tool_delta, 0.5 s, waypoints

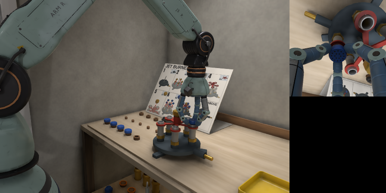R 164 247 708, -1 100 0, -56 0 83, 26, tips 0 -21 146, 18 11 146, -19 11 146. Camera 379, 0 23 97, 100 0 0

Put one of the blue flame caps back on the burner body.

R500500507500500500485t500507497i491494496m510494496
